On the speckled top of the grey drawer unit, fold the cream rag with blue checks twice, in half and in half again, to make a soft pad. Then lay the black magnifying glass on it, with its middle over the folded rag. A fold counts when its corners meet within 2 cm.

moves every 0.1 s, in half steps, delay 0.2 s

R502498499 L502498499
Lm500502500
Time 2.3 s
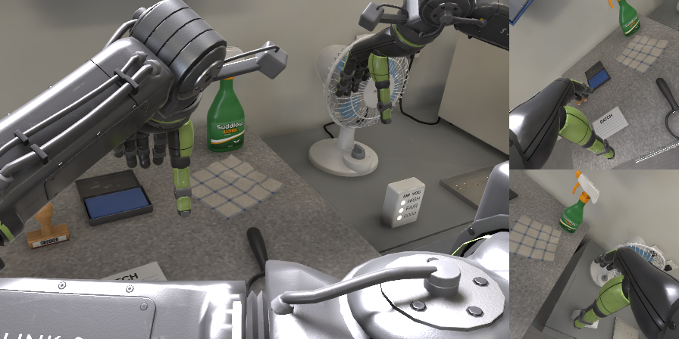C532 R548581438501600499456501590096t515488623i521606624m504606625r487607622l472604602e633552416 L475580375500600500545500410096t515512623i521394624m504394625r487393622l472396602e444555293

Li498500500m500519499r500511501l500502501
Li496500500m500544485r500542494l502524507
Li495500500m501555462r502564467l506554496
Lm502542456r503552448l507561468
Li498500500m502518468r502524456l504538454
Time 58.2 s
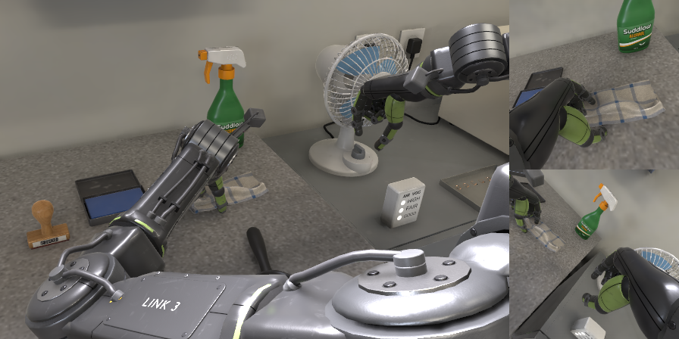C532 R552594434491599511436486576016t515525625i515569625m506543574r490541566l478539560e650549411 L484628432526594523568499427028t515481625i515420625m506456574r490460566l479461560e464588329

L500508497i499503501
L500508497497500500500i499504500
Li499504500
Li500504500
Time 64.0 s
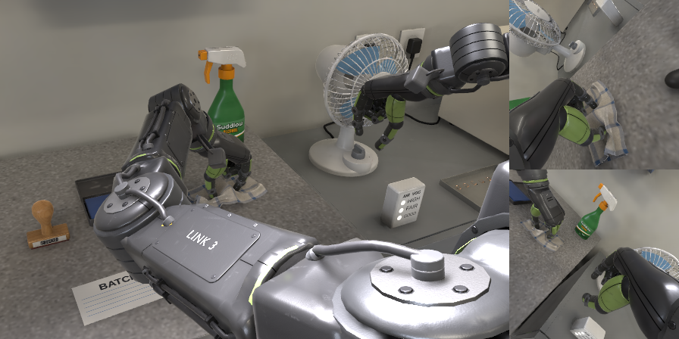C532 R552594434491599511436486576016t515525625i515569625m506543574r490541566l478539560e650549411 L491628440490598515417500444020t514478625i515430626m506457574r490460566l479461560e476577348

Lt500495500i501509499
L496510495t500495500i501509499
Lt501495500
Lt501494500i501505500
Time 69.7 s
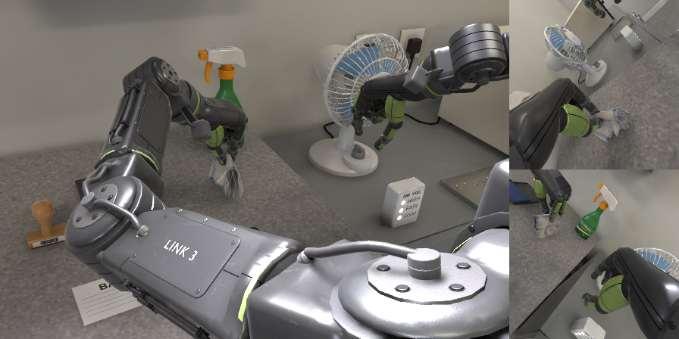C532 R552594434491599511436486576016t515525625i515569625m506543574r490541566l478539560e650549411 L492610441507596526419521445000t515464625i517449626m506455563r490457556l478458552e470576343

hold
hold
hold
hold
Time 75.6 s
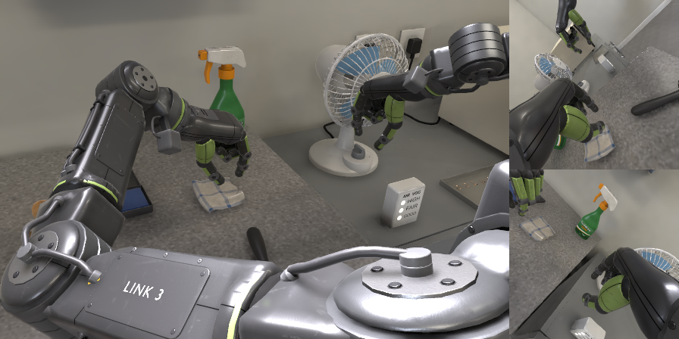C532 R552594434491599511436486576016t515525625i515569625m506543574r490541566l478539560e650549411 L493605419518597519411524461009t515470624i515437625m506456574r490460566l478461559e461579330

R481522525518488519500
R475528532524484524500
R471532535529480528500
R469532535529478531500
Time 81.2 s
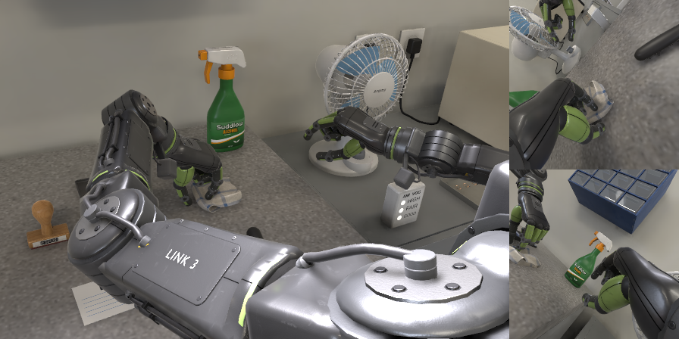C532 R533612455435564541441424527016t515525625i515569625m506543574r490541566l478539560e647599396 L479627433496598518412505453013t515473624i515434625m506456574r490460566l478461559e471579343

L502502499i500499500
L500504497
hold
hold
Lt501500500
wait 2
L498500497505500491500i499499500
L496496495511500481500
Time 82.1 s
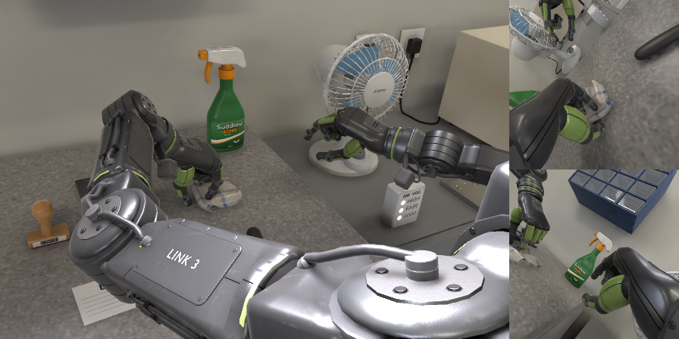C532 R533612455435564541441424527016t515525625i515569625m506543574r490541566l478539560e647598396 L479628433496598518412505453013t515473624i515434625m506456574r490460566l478461559e471579343

L495494494513500475500
L494494495515500473500
L495496494513500477500i500501500
L496496495511500481500t500499500
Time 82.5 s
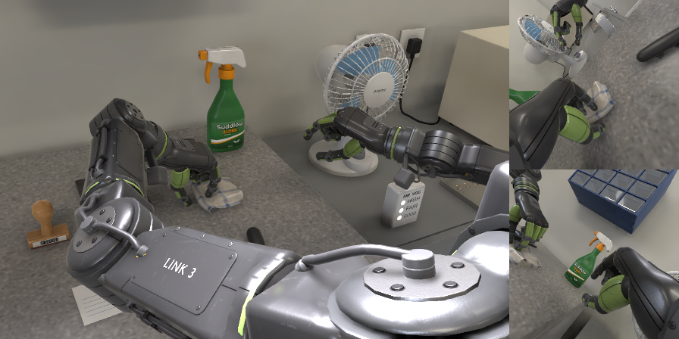C532 R533612455435564540441424527016t515525625i515569625m506543574r490541566l478539560e647598396 L479627433507597524413518454013t515473624i515433625m506456574r490460566l478461559e471581341

hold
L500498497502500496500
Lt500500501i500499500
Lt500501501
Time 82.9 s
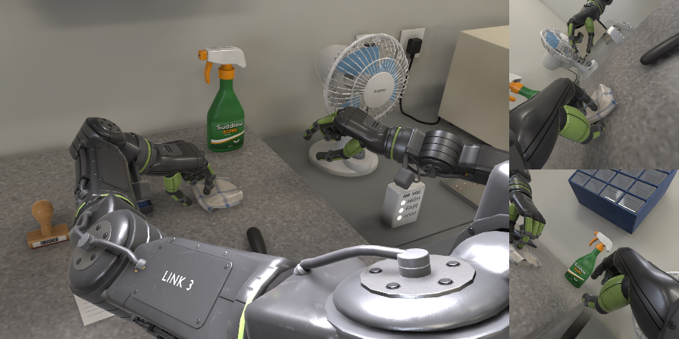C532 R533612455435564541441424527016t515525625i515569625m506543574r490541566l478539560e647599396 L478626433519593531416532455012t515472624i515434625m506456574r490460566l478461559e471583340

L503498498
hold
Rt500499500i500502501
Rt500491501i500511502m499501511 Lt500501500
Rt500478502i503523502m498513534
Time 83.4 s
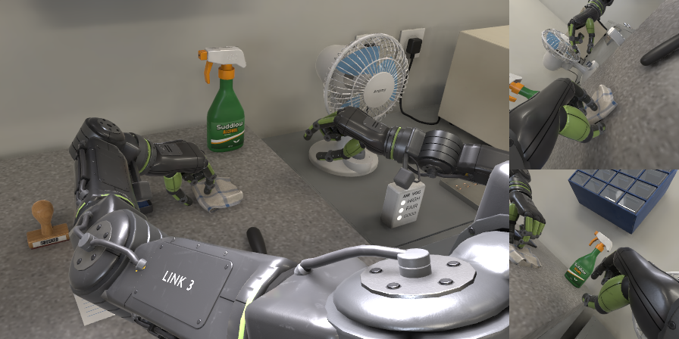C532 R533612455435564541441424527016t515525625i515569625m506543574r490541566l478539560e647598396 L478626433520593531417533456012t515472625i515434625m506456574r490460566l478461559e471583340

Rt500469499i506530499m498544548
Rt500472497i506524497m499558538 Lt500502500
Ri506514496m502545516
Rm502526502
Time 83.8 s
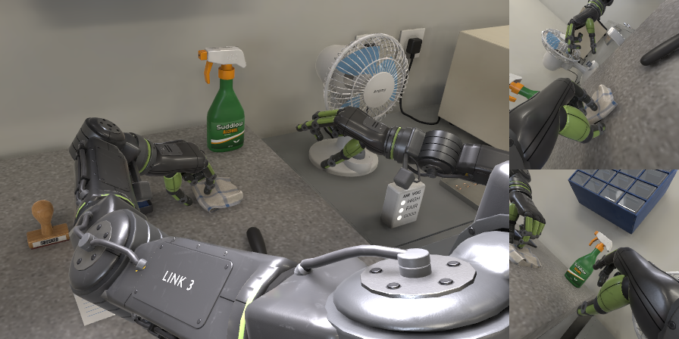C532 R533612455435564541441424527067t515500626i519597627m504568618r490541566l478539560e647598396 L478626433520593531417533456012t515472625i515434625m506456574r490460566l478461559e471583340

Lt500502500
hold
hold
Lt500502500
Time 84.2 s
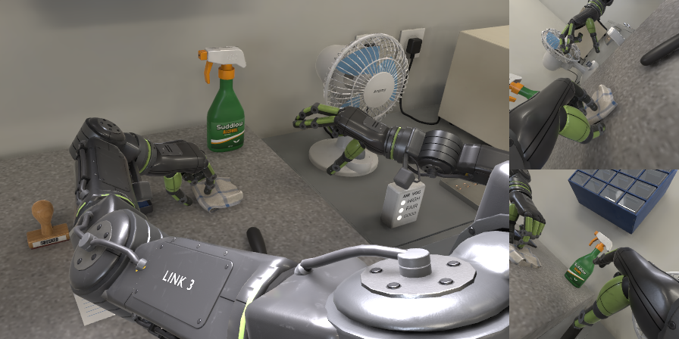C532 R533612455435564541441424527096t515488623i523602626m506605626r490541566l478539560e647598396 L478626433520593531417533456013t515472624i515434625m506456574r490460566l478461559e471583340

R498496491500498497500t500514502i501493500m500491500 L500494497
R489494473498492491500t500516502i501491500m500489500 L499482496
R480490458498488484500t500514501m500489500 L496470495t500501500
R475488446497486480500t500509499i500491499m500489499e497450532 L495462494500500500500t500499500
R474488441496484478500t500509500i500490500m500489500e494444535 L493462491500498500500
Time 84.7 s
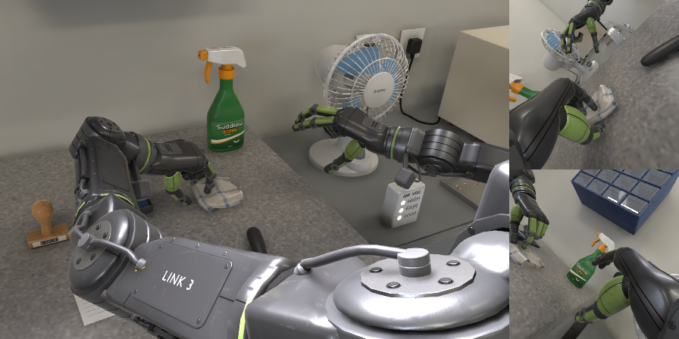C532 R532611453436566539438426525083t515499625i524595626m506599626r490541566l478539560e647596397 L478625433520593531417533456014t515474624i515434625m506456574r490460566l478461559e471583340

R473490440494482477500t500512500i500489500m500488500e487440538 L491462485497494500500
R471496434495482474500t500512500i500488500m500488500e477438538 L486464473494484499500
R464502421494480469500t500509500i500490500m500488500e462434540 L476460453492470499500
R457506409493476465500t500502499i500498499m500498499l501500499e445432540 L467458432489458496500
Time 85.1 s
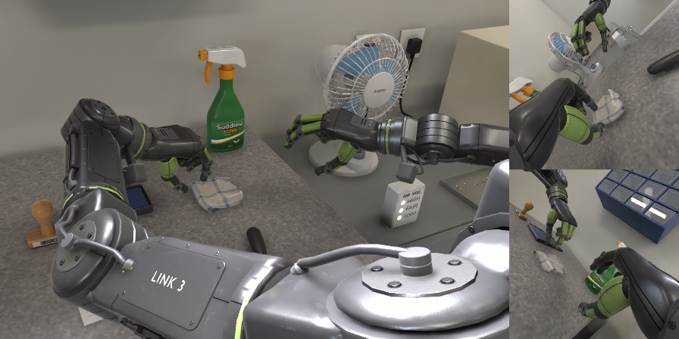C532 R527610441444577529425437519058t515511625i524584626m506585625r490541566l478539560e646585404 L476618431519593530417532454013t515473624i515434625m506456574r490460566l478461559e467581337

R454508402493472462500t500499500i500497500m501498500l501500500e428418541 L463458423486450495500
R452510400492472461500t500501500i500497500m500498500e411406536 L464456421486448495500
R455510403492474461500t500509499i499493500m500493499r500500498l500501498e400414525 L465456426486448495500
R457512406492474461500t500502500i500499500m500499500r500499500l500501500e395436511 L465456429486450495500
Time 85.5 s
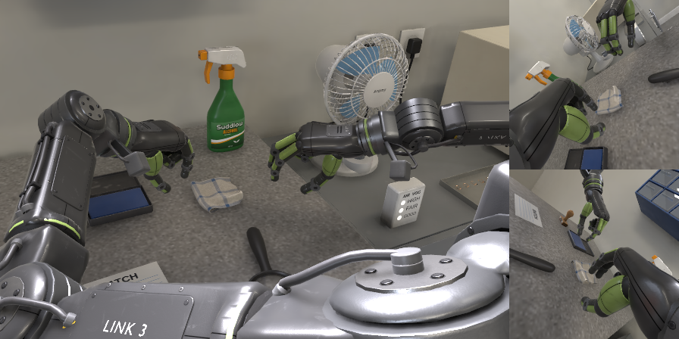C532 R519612422461590517409459507044t515518624i524576625m506577625r490541566l479539559e636570413 L469609418512595527436528429013t515473624i515434625m506456574r490460566l478461559e455583317

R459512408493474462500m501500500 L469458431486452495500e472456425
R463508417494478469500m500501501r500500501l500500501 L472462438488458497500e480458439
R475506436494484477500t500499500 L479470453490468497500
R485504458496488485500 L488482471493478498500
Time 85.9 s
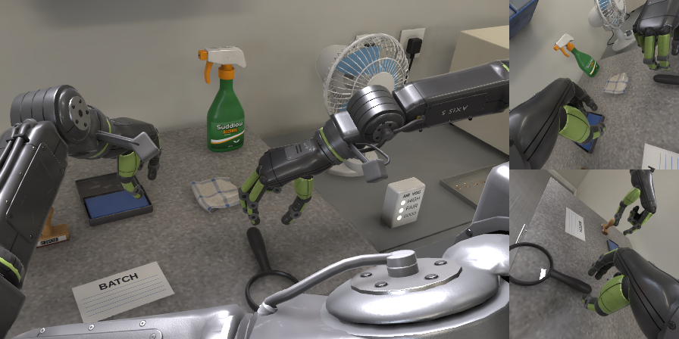C532 R510616401487599507401488490037t515521624i524572625m506573625r490540566l479540559e613556416 L460600403505598521468522408013t515473624i515434625m506456574r490460566l478461559e447575298

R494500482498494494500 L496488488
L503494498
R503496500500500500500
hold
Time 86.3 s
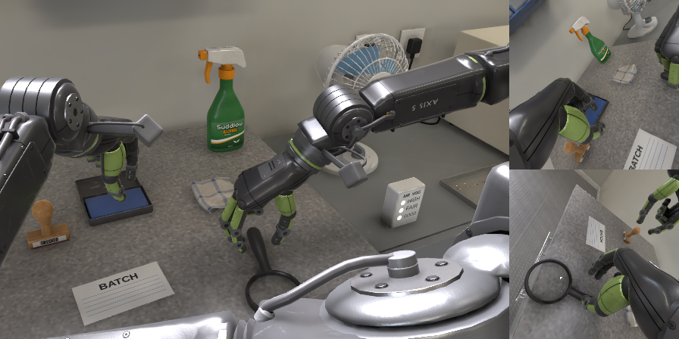C532 R506617391499600504402500481038t515520624i524573625m506573626r490540566l479540559e602553414 L456596395503598518485518403013t515473624i515434625m506456574r490460566l478461559e446571291

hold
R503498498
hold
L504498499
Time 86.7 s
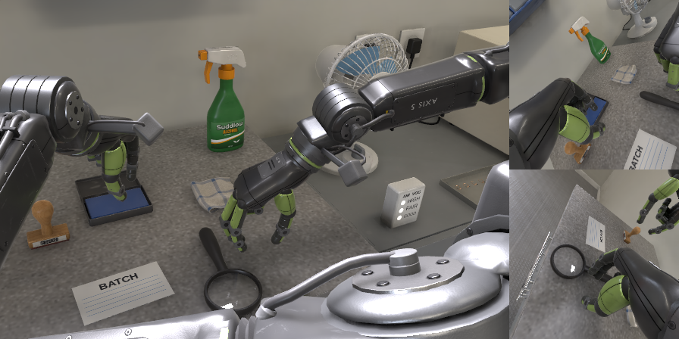C532 R506617392499600503402500481038t515520624i524573625m506573626r490540566l479540559e602553414 L456596395503598517484518403013t515473624i515434625m506456574r490460566l478461559e446571291

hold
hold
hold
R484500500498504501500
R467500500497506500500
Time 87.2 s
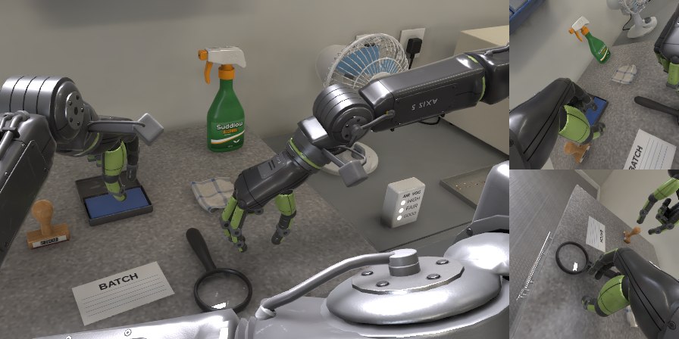C532 R506617391499600503402500481038t515520624i524573625m506573626r490540566l479540559e602553414 L457596395503598517484518403013t515473624i515434625m506456574r490460566l478461559e446571291

R452502500497508500500
R442504500497510500500
R443508499497510500500
R452510500497506500500
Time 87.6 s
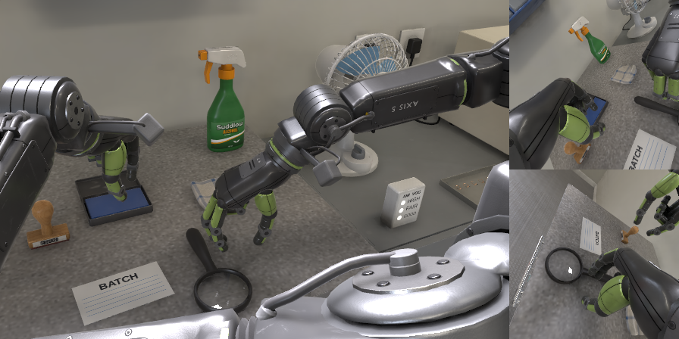C532 R497618392500600501401500486038t515520624i524573625m506573626r490540566l479540559e596555412 L457596395503598517484518403013t515473624i515434625m506456574r490460566l478461559e446571291

R463510498e456502479
R475510497e461462482
R487504500e476458488
R498498501501502502500e491484495
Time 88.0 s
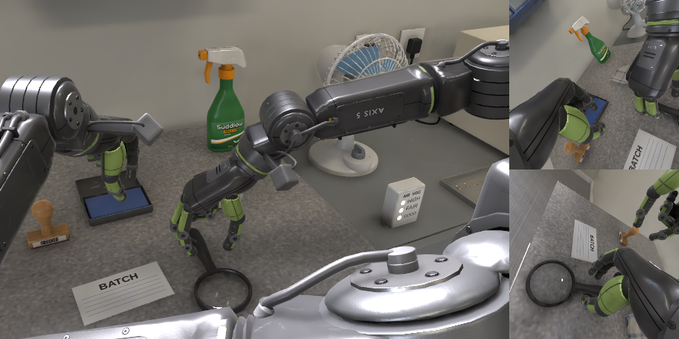C532 R487620391501600499401501489038t515520624i524573625m506573626r490540566l479540559e585556408 L457595395503598517484518403013t515473624i515434625m506456574r490460566l478461559e446570291

Re496496498
R504500499
L503498500
R503506498
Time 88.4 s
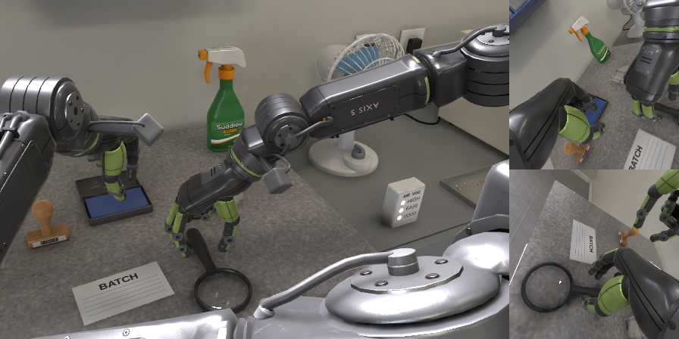C532 R486621392500600500401500490038t515520624i524573625m506573626r490540566l479540559e582551406 L457596395503598517484518403013t515473624i515434625m506456574r490460566l478461559e446571291

R503512498
R503514498
R502514499500502500500
R502514499
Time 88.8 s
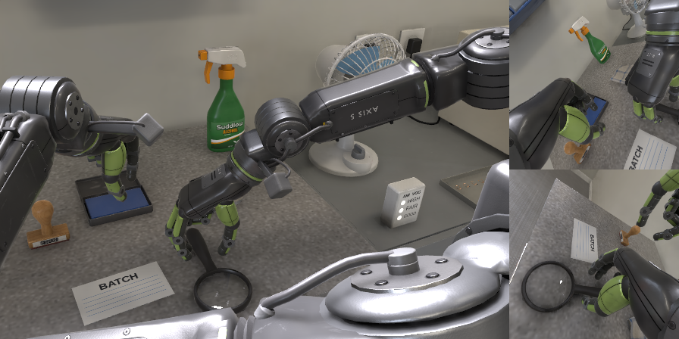C532 R486622392500600500401500490038t515520624i524573625m506573626r490540566l479540559e582551406 L457596396503598517484518403013t515473624i515434625m506456574r490460566l478461559e446571291

R502512499
R504508499
R504504499
hold
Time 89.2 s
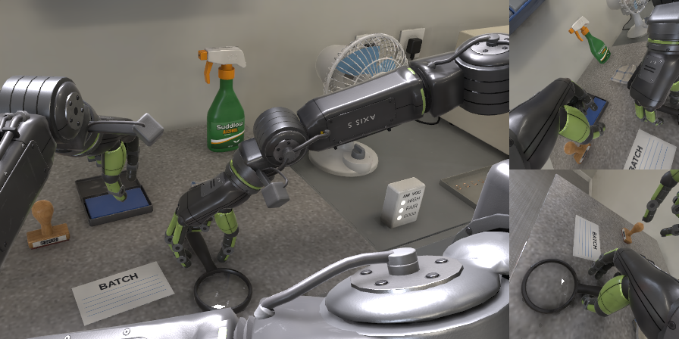C532 R486626392500600500400500491038t515520624i524573625m506573626r490540566l479540559e581553406 L457596396503598517484518403013t515473624i515434625m506456574r490460566l478461559e446571291

R502500499
R502500499
R502502499
R503502498
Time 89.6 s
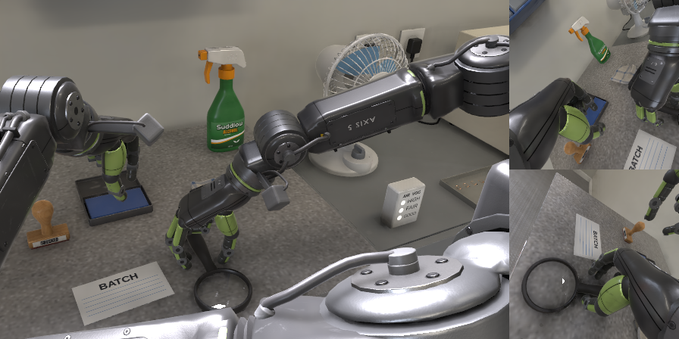C532 R486627392500600500400500491038t515520624i524573625m506573626r490540566l479540559e581554406 L457596396503598517484518403013t515473624i515434625m506456574r490460566l478461559e446571291

hold
R504500499
hold
hold
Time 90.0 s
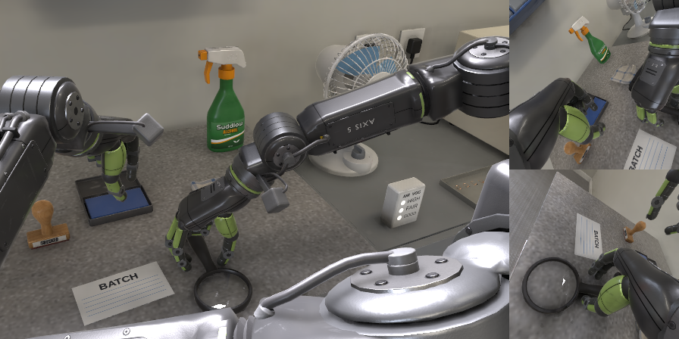C532 R486628392500600500400500491038t515520624i524573625m506573626r490540566l479540559e581554405 L457596396503598517484518403013t515473624i515434625m506456574r490460566l478461559e446571291

hold
hold
R502498499
R502500499
R503502498
R503502498
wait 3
Rt500505500i500495500m500495500
hold
Ri500495500m500495500
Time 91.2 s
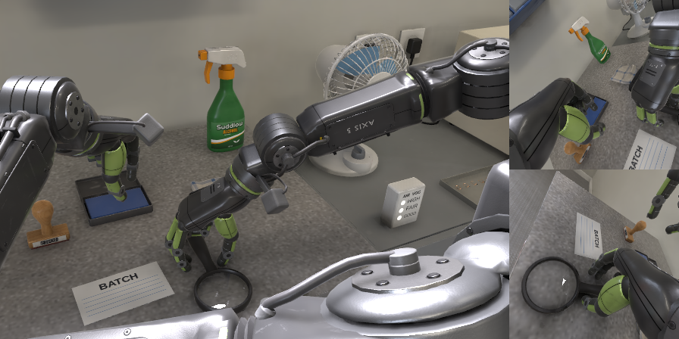C532 R486628392500600500400500491038t515520624i524573625m506573625r490540566l479540559e581555405 L457596396503598517484518403013t515473624i515434625m506456574r490460566l478461559e446571291

Rt500505500i500495500m500495500
R502500499t500505500i500495500m500495500
Rt500506500i500495500m500495500
Rt500506500i500495500m500494500
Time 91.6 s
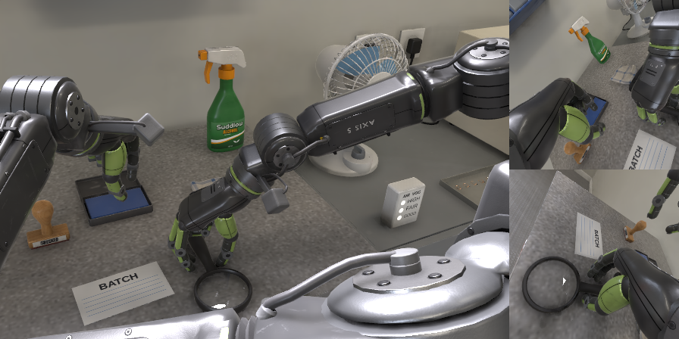C532 R486628392501600500400501491030t515522625i524567625m506567626r490540566l479540559e581555405 L457596396503598517484518403013t515473624i515434625m506456574r490460566l478461559e446571291

Rt500506500i500495500m500494500
Rt500507500i500494500m500494500
R504500499t500503499i500494500m500500499
Ri500494500
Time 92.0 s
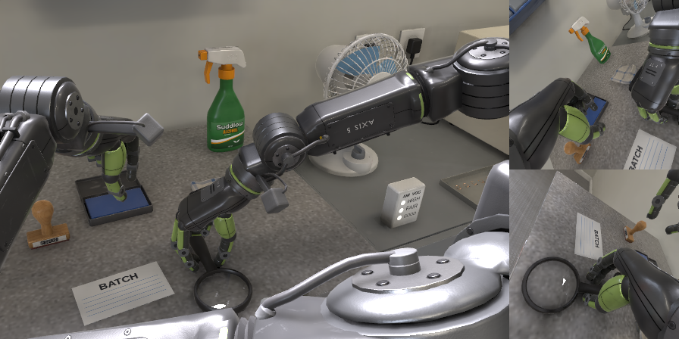C532 R486628392501600500400501491020t515525625i524561626m506561626r490540566l479540559e581555405 L457596396503598517484518403013t515473624i515434625m506456574r490460566l478461559e446571291

R503500500i500494500
Rt501508499i499498499m500496499
Rt502519495i498494497m500491497r500500498l500500498
Rt503529490i497490494m499486494r500500497
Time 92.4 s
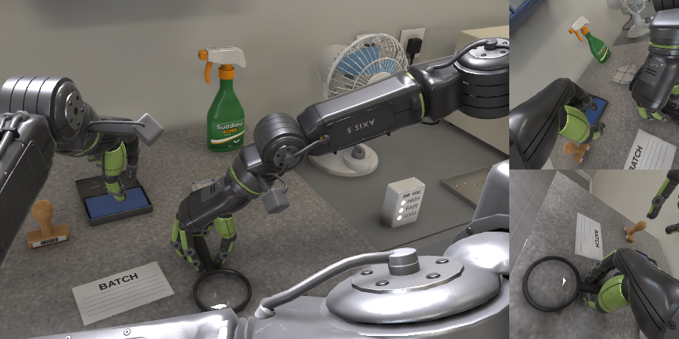C532 R486628392500600500400500491017t515526625i524554626m506562625r490540566l479540559e581555405 L457596396503598517484518403013t515473624i515434625m506456574r490460566l478461559e446571291

R503500498t503531489i497487494m499486494l501500497
Rt503529489i497486494r500500497
Rr500500497l501501498
Rl500500498
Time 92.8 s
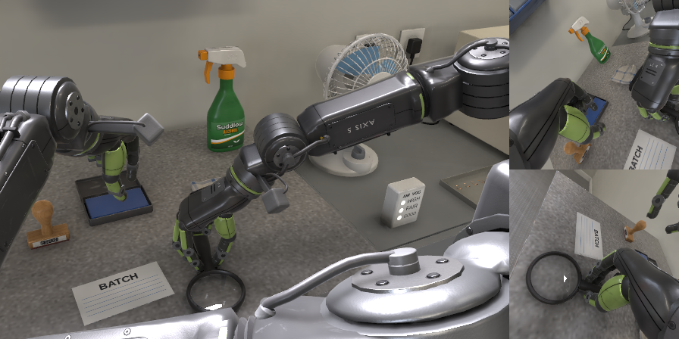C532 R486628392500600500400500491012t515530624i524555625m506559625r490540563l479540557e581555405 L457596396503598517484518403013t515473624i515434625m506456574r490460566l478461559e446571291

Rr500500497l500500498
hold
Rt502528489r500501497l500501498
R502500499
hold
Rr500501498l500501498
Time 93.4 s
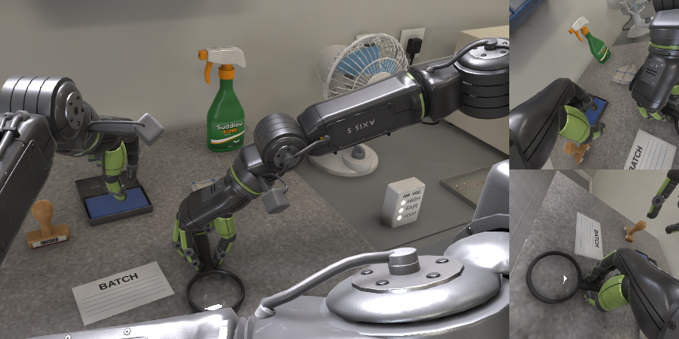C532 R486628392500600500400500491012t515530624i524555625m506559625r490540558l478541553e581555405 L457596396503598517484518403013t515473624i515434625m506456574r490460566l478461559e446571291

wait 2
R503478500501504502500r499502499
R504454502501508502500
R504438512500512500500
R504438525500514500500
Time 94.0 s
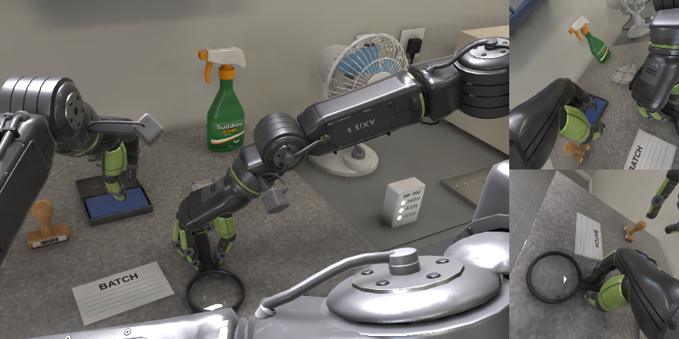C532 R486627392500600500400500492012t515530624i524555625m506559625r490542556l478542551e581554405 L456596396503598517484518403013t515473624i515434625m506456574r490460566l478461559e446571291

R504456550500520500500
R502478574498528501500
R502490587498530501500
R501494588500530500500
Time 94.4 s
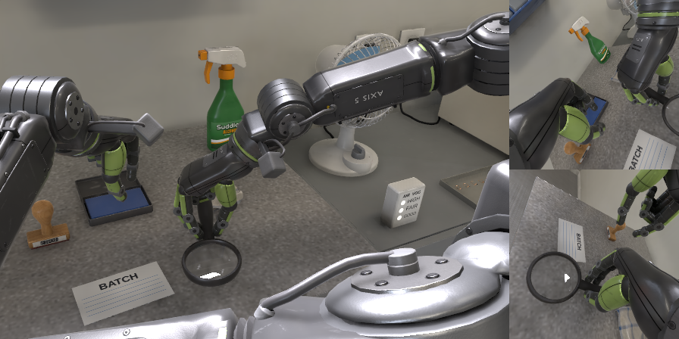C532 R486616398500600501400500503012t515530624i524555625m506559625r490543556l478542551e583546407 L457596395503598517484518403013t515473624i515434625m506456574r490460566l478461559e446571291

R501496586500530500500
R502496584500528500500
R502496587500528500500
R501496586501528502500
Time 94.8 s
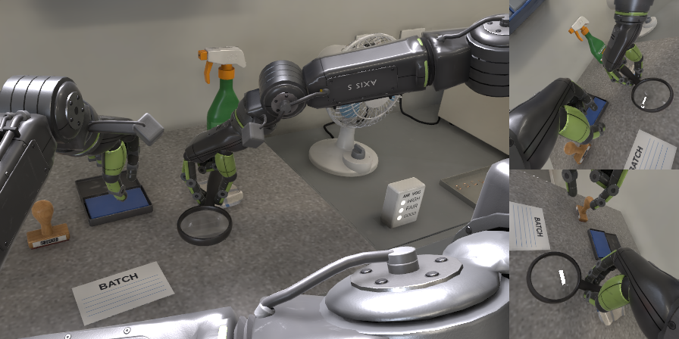C532 R486615418500600500403500526012t515530624i524555625m506559625r490543556l478542551e584548407 L457596396503598517484518403013t515473624i515434625m506456574r490460566l478461559e446571291

R503504572501524502500e477534487 Le500500503
R503514556500520500500t501527489i496485493e478548484
R503524530e479546486
R503526510503504500500e490536490
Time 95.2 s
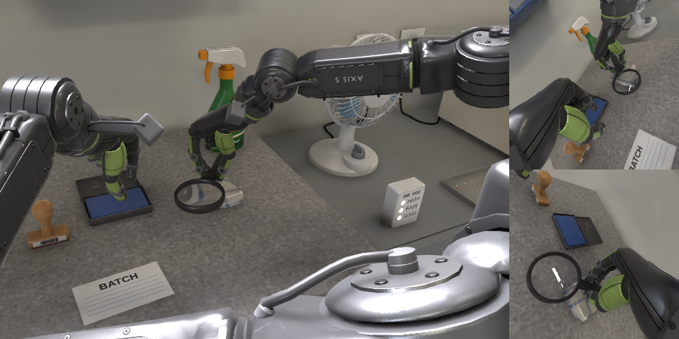C532 R485615434500600500410500543012t515530624i524555625m506559625r490543556l478542551e580552405 L457596396503598517484518403013t515473624i515434625m506456574r490460566l478461559e446571291

R503516500
R503502498
hold
hold
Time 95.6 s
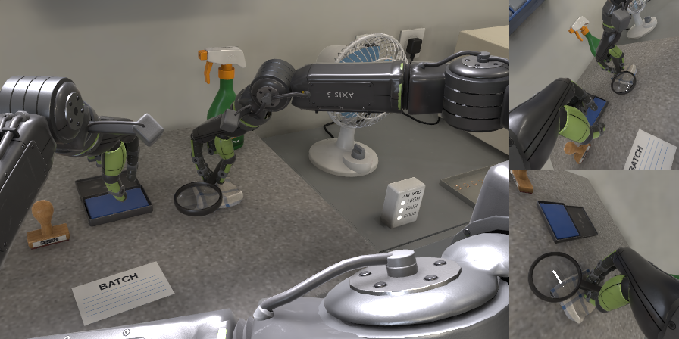C532 R485620440500600500413500550011t514531624i521555625m506559625r490543556l478542551e578560403 L457596396503598517484518403013t515473624i515434625m506456574r490460566l478461559e446571291

hold
hold
R506498498
R508496497t500527490i499484493
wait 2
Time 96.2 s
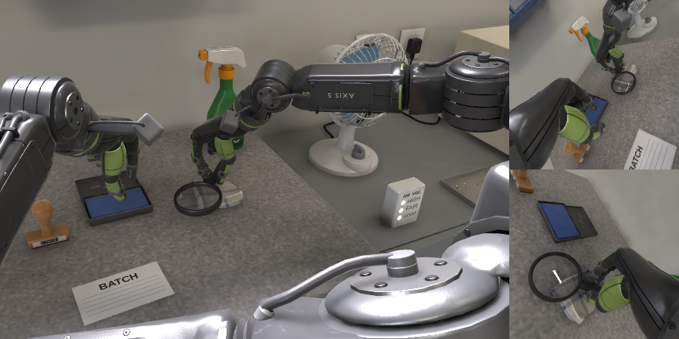C532 R485620440500600501413500549011t514531624i521555625m506559625r490543556l478542551e578560403 L457596396503598517484518403013t515473624i515434625m506456574r490460566l478461559e446571291

hold
R507508499
R511518501t502528490i497487494
R511518501
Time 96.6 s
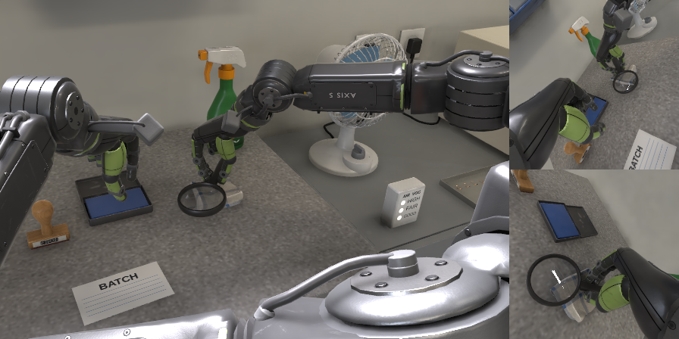C532 R486620440500600501413500549011t513530624i524554625m506559625r490543556l478542551e579559404 L457596396503598517484518403013t515473624i515434625m506456574r490460566l478461559e446571291

R507512499
R504510499
R503508498t505531488i497485494m499485493
hold
